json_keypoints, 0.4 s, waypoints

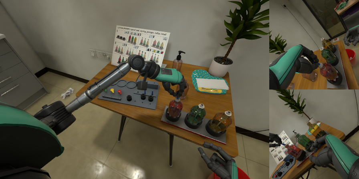R 376 -100 818, 53 84 -14, 84 -54 0, 15, tips 15 32 124, 23 61 125, 6 62 125, -10 40 66, -22 39 60. L 499 55 931, 16 -30 -94, -35 87 -34, 0, tips 15 -41 124, 24 -54 125, 6 -55 125, -10 -40 64, -22 -39 58. Base. Head 27 39. Camera 127 39 1304, 61 35 -71, 45 -89 -5
{"right": {"points": [312.1, -200.5, 834.9, 361.0, -90.9, 817.7, 390.4, -109.5, 817.8], "thumb": [14.9, 31.9, 124.1], "index": [23.4, 61.3, 125.2], "middle": [6.3, 62.0, 125.5], "ring": [-10.1, 40.3, 66.2], "little": [-21.7, 39.0, 59.8]}, "left": {"points": [480.6, 91.0, 1043.5, 495.9, 63.3, 927.3, 502.8, 45.8, 934.1], "thumb": [15.2, -40.8, 124.2], "index": [24.2, -54.0, 124.8], "middle": [6.0, -55.0, 125.1], "ring": [-10.0, -40.0, 64.2], "little": [-21.7, -38.9, 58.1]}, "base": [0.0, 0.0, 0.000], "head": [0.470, 0.679]}

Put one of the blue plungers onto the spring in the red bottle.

{"right": {"points": [312.2, -200.7, 834.8, 361.0, -91.1, 817.7, 390.6, -109.8, 817.7], "thumb": [14.7, 31.4, 124.5], "index": [23.4, 61.4, 125.2], "middle": [6.3, 62.2, 124.8], "ring": [-10.2, 41.0, 65.9], "little": [-21.5, 39.1, 59.7]}, "left": {"points": [492.0, 61.7, 1048.5, 499.2, 56.1, 928.5, 506.5, 37.8, 931.4], "thumb": [15.2, -41.9, 123.8], "index": [24.0, -53.5, 124.7], "middle": [6.0, -54.9, 124.3], "ring": [-10.1, -40.1, 64.1], "little": [-21.2, -38.9, 58.7]}, "base": [0.0, -0.1, 0.000]}
